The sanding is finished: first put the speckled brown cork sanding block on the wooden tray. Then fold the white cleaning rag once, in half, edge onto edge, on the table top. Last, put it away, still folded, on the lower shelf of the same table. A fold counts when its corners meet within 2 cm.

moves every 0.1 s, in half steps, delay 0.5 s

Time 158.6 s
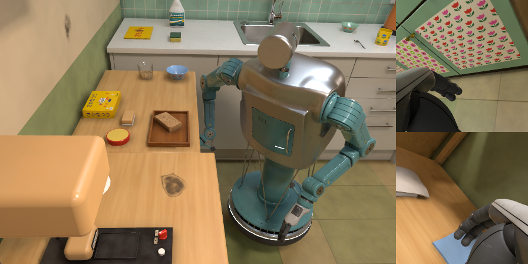C535 R494785574476597490410474464040t515519625i524575625m507574625e526678612 L607768449500600500569500573096t515512623i521394624m504394625e680689499

R497506401504506489500e492542457
R495510409503506491500e494544451
R490514420503506491500
R488518428503504491500
R483520430501504492500
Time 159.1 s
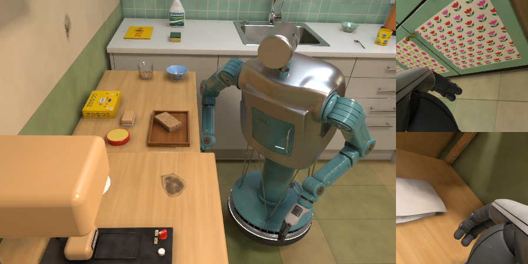C535 R495786551486599495406485469040t515519625i524575625m507575625e525685605 L607768449500600500569500573096t515512623i521394624m504394625e680689499

R481520434500504494500
R481520436502504494500
R485520446502504494500
R490522462
R496522482501502498500
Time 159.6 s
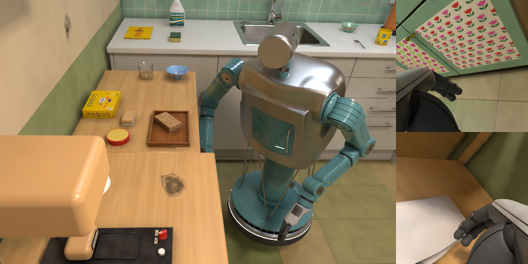C535 R492791529494600498404494473040t515519625i524575625m507575625e524696592 L607768449500600500569500573096t515512623i521394624m504394625e680689499

R498522493
R499522497
R500522500
R500516500e497502490
hold
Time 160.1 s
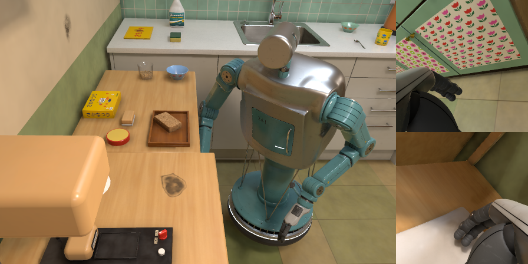C535 R489796518498600500403498476040t515519625i524575625m507575625e524702581 L607768449500600500569500573096t515512623i521394624m504394625e680689499

hold
R501506503m499500500
Rt501501500
hold
hold
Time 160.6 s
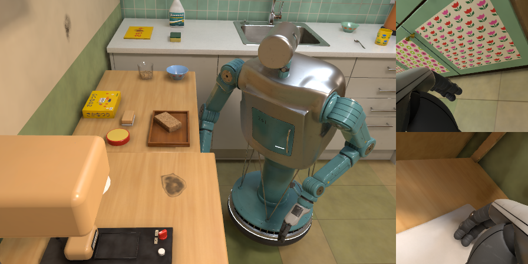C535 R489800517498600500403498476040t514519624i524574625m507574625e524703576 L607768449500600500569500573096t515512623i521394624m504394625e680689499

R499506504500506500500
R494506504500512500500m500500501
R490506509500520500500t502501500
R486506510500528500500m500501501
R483506511500534500500t502502500i501501501
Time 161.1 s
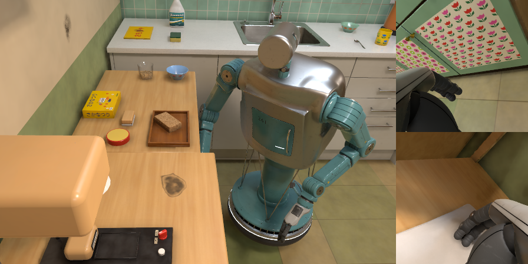C535 R489800517498600500403498476040t514519624i523574625m506574625e524703576 L607768449500600500569500573096t515512623i521394624m504394625e680689499

R483506513501536503500t502503500
R485506514501538503500
R485506514502540501500m500502500
R487506512502540501500
R492506512502538501500t501504499i500502499m500502500
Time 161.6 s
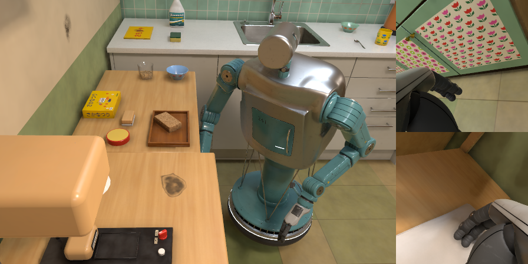C535 R486800518499600499400499495040t515518624i524574625m506573625e526705574 L607768449500600500569500573096t515512623i521394624m504394625e680689499

R496506511500538500500
R498506512500540500500m500502501e504506470
R502506511502540501500e503504467
R502506511502538501500
R505506510502538501500t501501501i499501501
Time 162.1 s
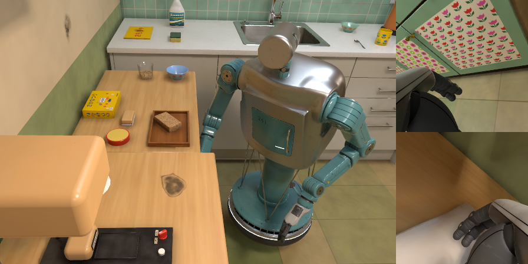C535 R483800520499600500404499529040t515519624i524573626m506574625e529708567 L607768449500600500569500573096t515512623i521394624m504394625e680689499

R507506511502536501500t502500501
R506506508500528500500
R506506506501518498500t502499501
Rt502498501
Rt502497501m499500500
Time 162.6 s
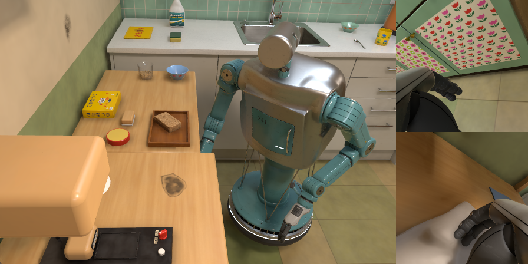C535 R483800522498600501417498556039t515521624i524575625m507575625e530709561 L607768449500600500569500573096t515512623i521394624m504394625e680689499

R502506505500502500500t502496500
Rt502495500
Ri500500499
Rt501495501m500499500
hold
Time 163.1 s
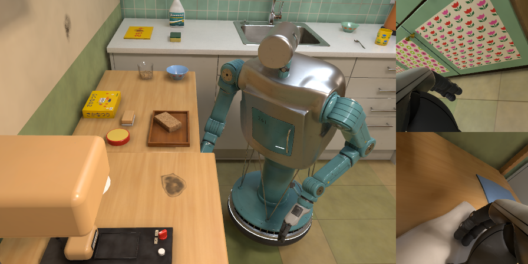C535 R484800523499600501428498569037t515523624i524575626m507575626e532709557 L607768449500600500569500573096t515512623i521394624m504394625e680689499

R504506501502504501500
R506506502502510501500t500495500i500501501m500501500
R509506505501518498500
R512506507501526498500i501501501
R516506508500532500500
R518506509500536500500t500495501m500501501
R519506511501536498500t499495501
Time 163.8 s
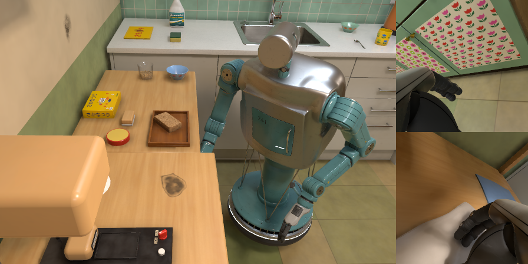C535 R484800524498600501429498571038t516521625i523574625m506574625e532709556 L607768449500600500569500573096t515512623i521394624m504394625e680689499

R519506511503536499500
R520506509503534499500
R520506509501532498500i499501500
R520506509501528498500
R520506509501524498500t498497500
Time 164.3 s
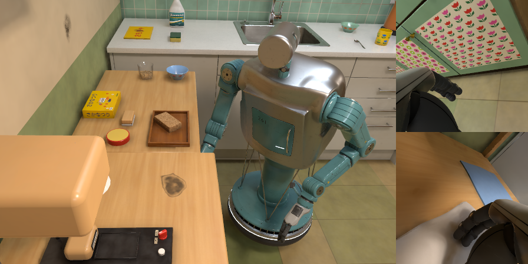C535 R486800525499600501449499586040t516519624i524574626m506574625e533710551 L607768449500600500569500573096t515512623i521394624m504394625e680689499

R523506508503522499500m500502501
R523506508502522501500m500503501
R521506507500520500500t498498500
R523506508501520498500m500503500
R521506507501518498500t498499500
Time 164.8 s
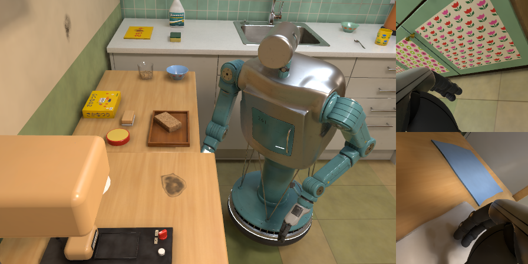C535 R490800526499600501475499597040t516518625i524574626m507573625e534709547 L607768449500600500569500573096t515512623i521394624m504394625e680689499

R517506506501516498500
R513506505501510498500
R509506503t498500500
R507506505503502499500
R505506504m499502501
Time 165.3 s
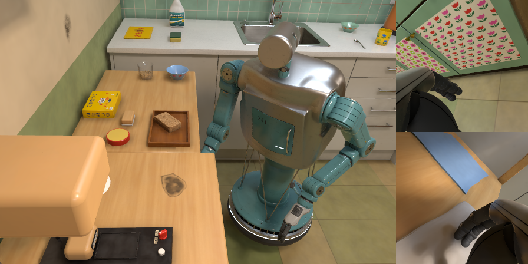C535 R495800528499600501493499600041t515518624i524575626m507574625e535710545 L607768449500600500569500573096t515512623i521394624m504394625e680689499

hold
hold
Rt499500500
hold
Rt499501500i501500499m500502501
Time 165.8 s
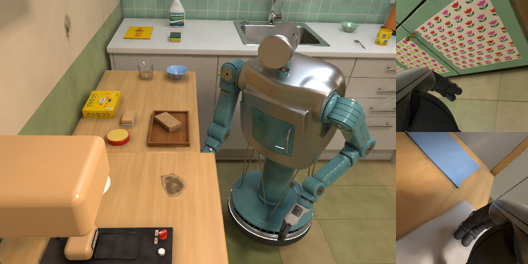C535 R497800528500600502499498600041t515518624i524575626m507574625e536710545 L607768449500600500569500573096t515512623i521394624m504394625e680689499

hold
Ri501499500
Ri500499500m500502501
hold
Rt499501500
R503506503500502500500i500499500
R505506504500504500500
R509506505501508498500t499502500
R512506507501516498500m500502500
R514506507500520500500i499500500
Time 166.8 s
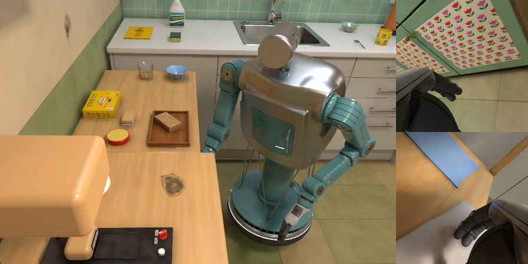C535 R497800528500600502499498600041t515519624i524575625m506574626e536710545 L607768449500600500569500573096t515512623i521394624m504394625e680689499

R515506505502522501500i499500501
R515506505503522499500
R513506505501518498500
R511506506501512498500t500501500
hold
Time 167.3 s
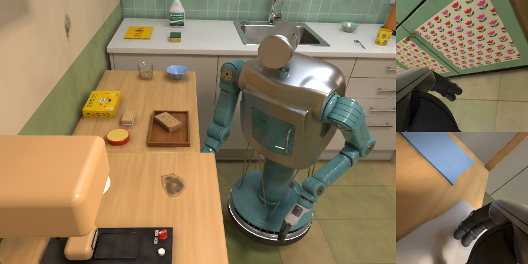C535 R498800528500600501509499600040t515519624i524574625m506575625e536710544 L607768449500600500569500573096t515512623i521394624m504394625e680689499

hold
hold
R505492504501498498500i500501500m500501501
R505478504501494498500e510504525
R503468503500492500500
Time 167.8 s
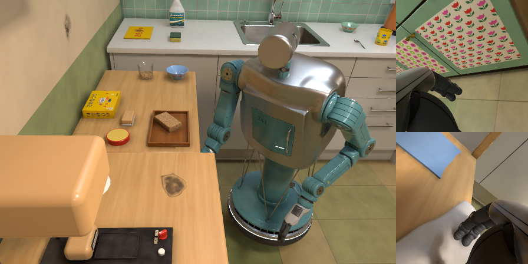C535 R500800529500600501521499598040t515519624i524574626m506575625e536709543 L607768449500600500569500573096t515512623i521394624m504394625e680689499

R504462501502492501500t500499500m500499499
R516464504502488501500
R532472505504482499500
R554482509506476500500m500499500
R571490510508472501500
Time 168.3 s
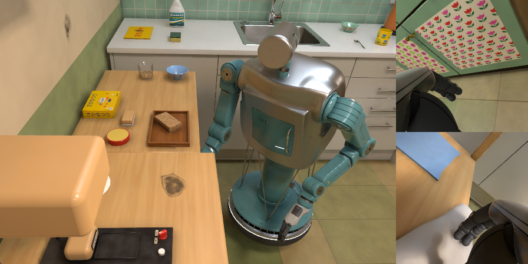C535 R501796529500600501518499598040t515520624i524575626m506576626e538710547 L607768449500600500569500573096t515512623i521394624m504394625e680689499

R581494510508470501500
R581496510509468499500
R581500512511468498500
R577506515512470496500e530496522
R567518515512472490500
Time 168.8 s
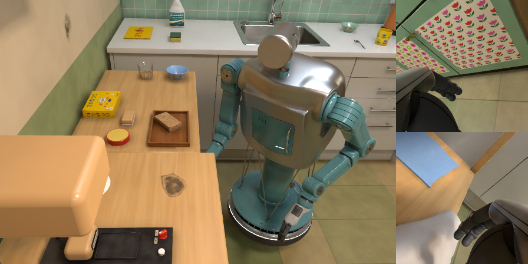C535 R509790531499600505503495600040t515519624i524575626m506575625e545711553 L607768449500600500569500573096t515512623i521394624m504394625e680689499

R553530519512476483500
R542540519514480479500
R536546519515484476500
R530548517515486476500
R527546518514486478500e472504460
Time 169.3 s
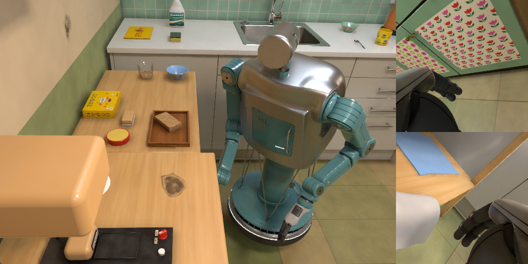C535 R530790534499599514474486596040t515519624i524575626m506574625e558710561 L607768449500600500569500573096t515512623i521394624m504394625e680689499

R521538514511488481500e470502464
R511526510508492488500e479502471
R507514505505498493500
hold
hold
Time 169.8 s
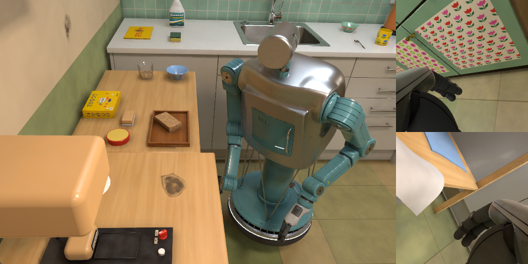C535 R542802540516594529454481587040t515519624i524575626m506574625e556710554 L607768449500600500569500573096t515512623i521394624m504394625e680689499

hold
hold
R494492498495498502500
R485480495491496507500
R476466491484494515500
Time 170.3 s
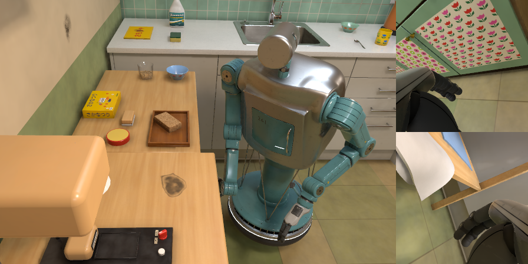C535 R543805542521592534450480584040t515519624i524575626m506574625e553711549 L607768449500600500569500573096t515512623i521394624m504394625e680689499

R466456488480494520500
R456450486477492523500
R449448484475492523500
R442460483479492518500
R437474481483492513500
R430490481489494507500e461498509
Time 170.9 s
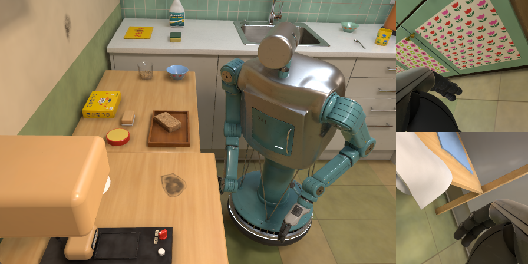C535 R539800540513596526449484584040t515519624i524575626m506574625e554710561 L607768449500600500569500573096t515512623i521394624m504394625e680689499

R430500481493496502500
R430506481494496498500
R430508481494496498500
R428508481494496498500
R432508482497496497500
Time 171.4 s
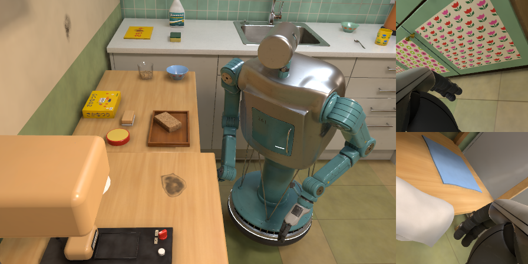C535 R524790535496600508445491583040t515519624i524575626m506574625e549709571 L607768449500600500569500573096t515512623i521394624m504394625e680689499

R440510485497496497500
R452514487496496499500
R469516493
R484518496
R494520498
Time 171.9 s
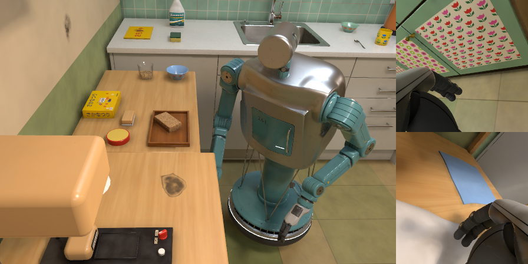C535 R507792530497600504442495582040t515519624i524575626m506574625e541709568 L607768449500600500569500573096t515512623i521394624m504394625e680689499

R498522499
R500522500
R500520500
R494512500
R487506500
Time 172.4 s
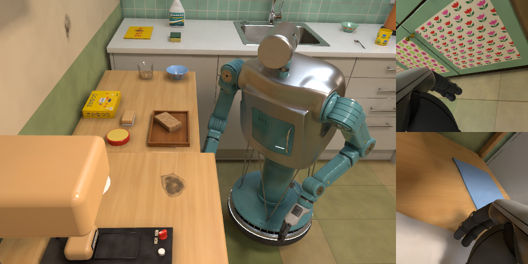C535 R496796527499600502440498580040t515519624i524575626m506574625e535709562 L607768449500600500569500573096t515512623i521394624m504394625e680689499

R483506500t502500500
R483506500500500500500
R483506500t504501500i501500499
R480506501m500502501
R480506501t505502501i501501500
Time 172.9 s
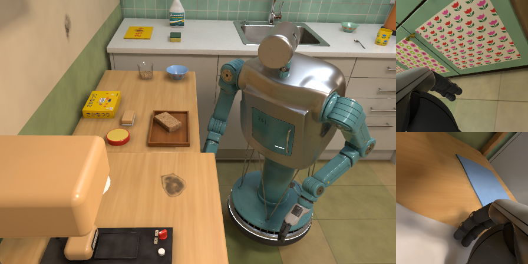C535 R496800527499600501440498580040t513519624i523574626m506574625e534709560 L607768449500600500569500573096t515512623i521394624m504394625e680689499

R480504501t505503501
R482504502e483498494
R482506502t505503500
R483506500t505503500m501502501
R483506500i499500500m501503501
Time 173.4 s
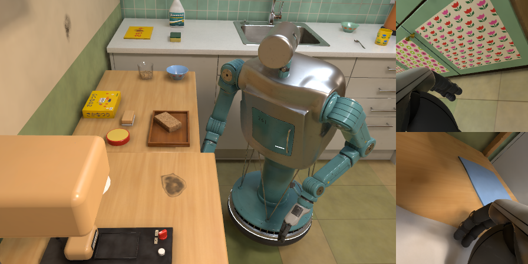C535 R491800527499600501440499580041t513518624i524574625m506573625e532709559 L607768449500600500569500573096t515512623i521394624m504394625e680689499

R487506502t505503500
hold
hold
hold
R499492502
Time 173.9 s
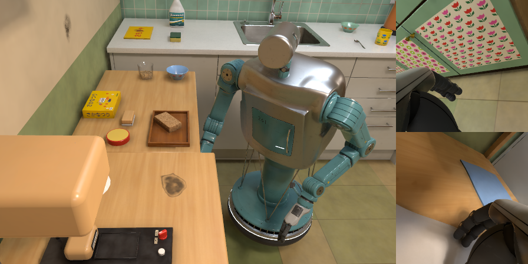C535 R487800527499600501440499580040t515519625i524574625m506574625e529709558 L607768449500600500569500573096t515512623i521394624m504394625e680689499

R499478502t503503499
R501468503
R505462504502496501500t498499500m499499499
R514464507502490501500t497497500
R523470513503484503500t497497500
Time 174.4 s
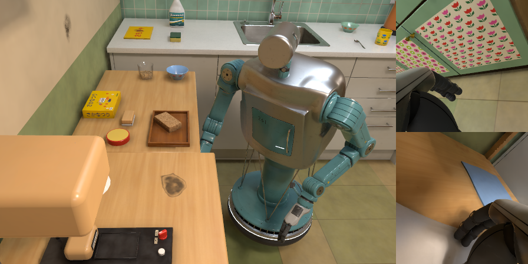C535 R486800527499600501440499580040t516519625i524575625m507574625e529709557 L607768449500600500569500573096t515512623i521394624m504394625e680689499

R536482519504476508500t498498500
R544490524505468510500i500501500
R552494527506464508500t499499500
R554496526506462508500m500501500e511486551
R552496527505462510500
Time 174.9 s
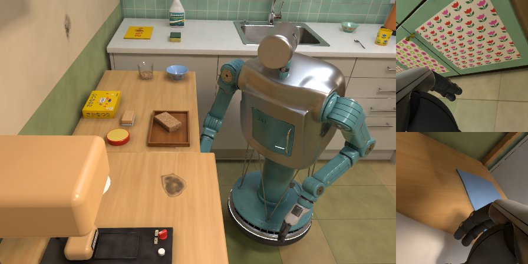C535 R488791528498600502437497577040t517520624i523575625m506575625e530708565 L607768449500600500569500573096t515512623i521394624m504394625e680689499

R552496527505464510500t500499500i500501500
R552494527506464508500
R552496527506464508500t500499500m500501500
R549498528505464510500
R546502531504464512500t500498500i500501500m500501500
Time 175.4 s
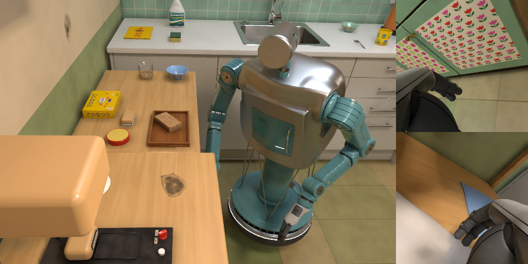C535 R502788535488599505415487551042t515518624i523575625m506576625e535705581 L607768449500600500569500573096t515512623i521394624m504394625e680689499

R544510533504464512500e503488522
R538516535502464513500i500501500m500501500
R530520534499464515500
R529526538499464515500t500499500i500501500m500501500
R526528539498466516500i500501500
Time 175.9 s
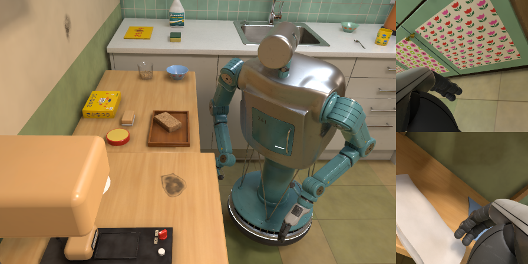C535 R514787543477597503405477520044t515517624i523576625m506577625e538700591 L607768449500600500569500573096t515512623i521394624m504394625e680689499

R525530537498466516500t500499500i500502500m500501500
R523528536498468516500
R520526533499470515500t500499500m500501500
R516520527499476510500
R511514517500484506500
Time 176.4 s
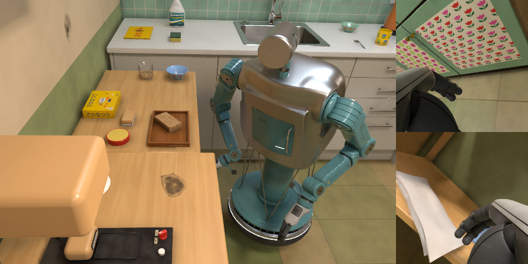C535 R522793552464593494407464489047t515516624i523578625m506578625e541699593 L607768449500600500569500573096t515512623i521394624m504394625e680689499

R506508508
R501504503500498500500
hold
hold
hold
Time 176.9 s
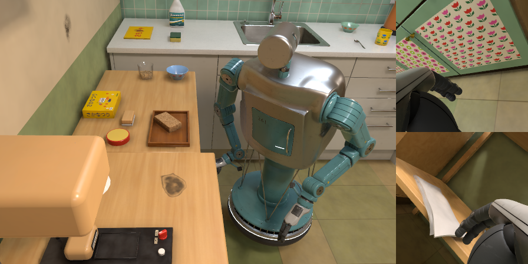C535 R527799559456588483418453468049t515515624i524579625m506579625e546702588 L607768449500600500569500573096t515512623i521394624m504394625e680689499

R495492496501506498500
R488482492502512494500t500501500
R478470484504520489500t500505500i500498500m500498500
R471464475504526484500t500502500
R462468465502530482500t500503500
R455480458502530482500t501506500i500497500m500497500e466492505
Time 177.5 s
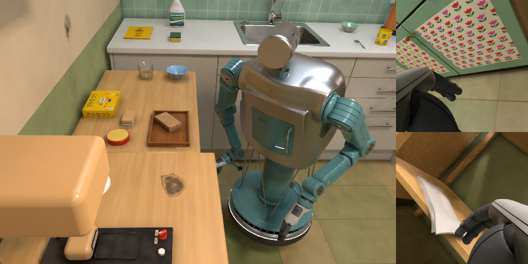C535 R527799559457588483418453468049t515515624i524579625m506579625e546702589 L607768449500600500569500573096t515512623i521394624m504394625e680689499

R450490455502530482500t500501500i500499500m500499500e469502491
R447498451501532479500t500504500i500497500m500497500e474508482
R444502450499532478500t500498500i500499500m500499500e475510474
R438504448499528478500i501500500m501500500
R433504450499522478500i501500500
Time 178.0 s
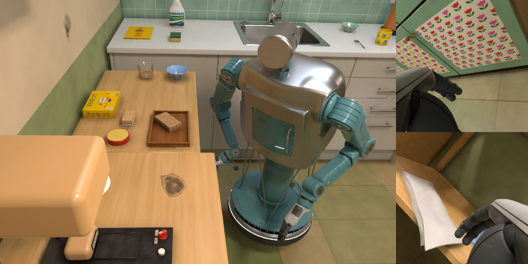C535 R520792553466594494407465485044t515518624i523577625m506577625e537697595 L607768449500600500569500573096t515512623i521394624m504394625e680689499

R431506454499518478500i500499500m500499500
R433508461498514482500m500499500
R441510468497510484500
R459514479498506489500
R477518487e483504481
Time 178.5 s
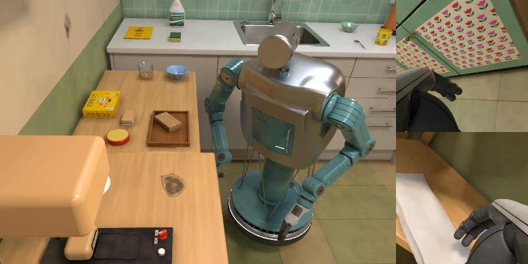C535 R507792542482598501402482509040t515520624i524575625m506575625e531699591 L607768449500600500569500573096t515512623i521394624m504394625e680689499

R493520495e493506483
R496522501500500500500
R500522500
R500520500
R503512499500506500500
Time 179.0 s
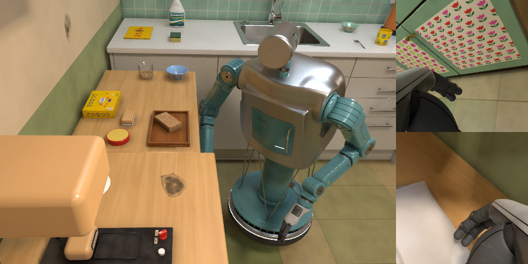C535 R492795532498600501402498521040t515519624i524574625m507574625e523701582 L607768449500600500569500573096t515512623i521394624m504394625e680689499

R503506499500512500500
R505506498500522500500
R508506496500530500500i500501500m499500500
R509506493500536500500t502500501
R509506493500538500500t503499501
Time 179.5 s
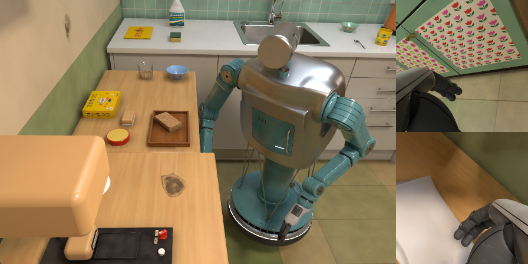C535 R491800532498600501402498522040t515519624i524574625m507574625e524703579 L607768449500600500569500573096t515512623i521394624m504394625e680689499

R511506493500540500500
R511506493500540500500
R513506494500540500500t504497501
R515506495500540500500t504496501e509510463
R515506493501540498500t504495501m500498501
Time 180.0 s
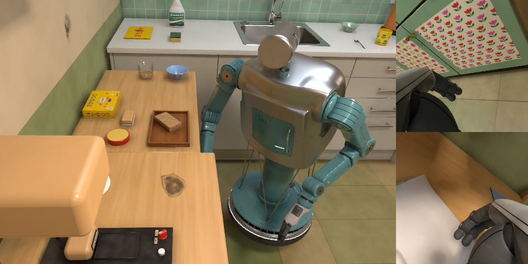C535 R492800531498600501410498544039t513521624i524574625m506575625e528706573 L607768449500600500569500573096t515512623i521394624m504394625e680689499

R517506493501538498500
R517506495500538500500t503494500m500498500
R517506495500534500500i500500501
R514506497500526500500t501494501
R511506498501518498500
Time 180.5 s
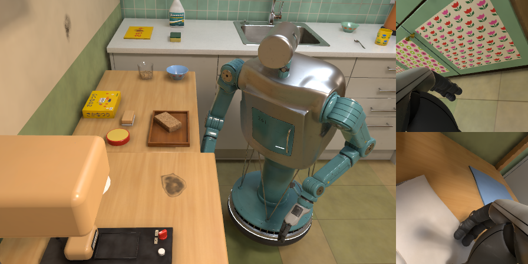C535 R495800529498600501431498572038t515522624i524574625m506575625e531708564 L607768449500600500569500573096t515512623i521394624m504394625e680689499

R507506498501510498500t500494501i500501500m500499500
Rt499494501
R504506499500502500500
Rt498494500
hold
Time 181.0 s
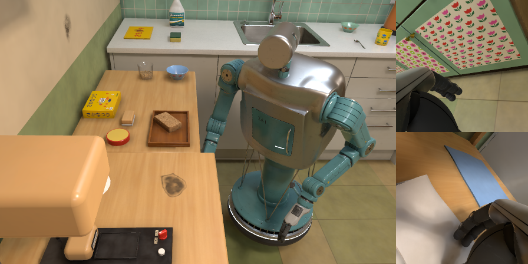C535 R498800528499600501454498589039t517520624i524574626m506574625e533710558 L607768449500600500569500573096t515512623i521394624m504394625e680689499

Rt498494500
R503494499i500502500
R503482499t498495500
R502470501
R501464503t500502500i500499500m500501500
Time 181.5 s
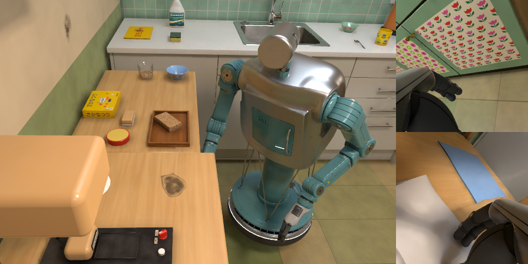C535 R498800528499600501457498590040t516519625i524574626m506574625e534710558 L607768449500600500569500573096t515512623i521394624m504394625e680689499

R512466502501500496500t500504500
R527470501502500494500t500504500
R546482502505500491500t500503500
R559494500506498489500e518502504
R568500501507498488500
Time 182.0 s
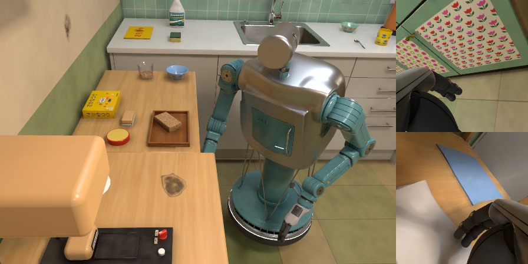C535 R498794528499600501457498590045t515515625i524575626m506573625e534709561 L607768449500600500569500573096t515512623i521394624m504394625e680689499

R570500502505500487500
R570500502505500485500
R568502501505500485500
R565506498507498486500
R563510495509498482500
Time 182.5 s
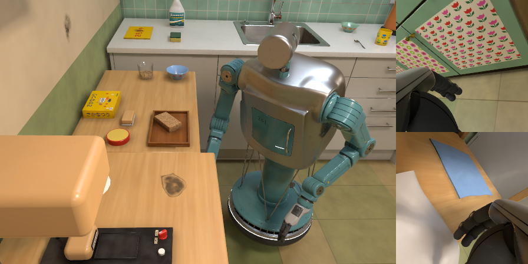C535 R511790529507600505456498590040t515519625i524574626m506574625e539710564 L607768449500600500569500573096t515512623i521394624m504394625e680689499

R551514489509498480500
R538520484508500477500
R526526480511500476500
R520530475511498474500
R516530474510498472500
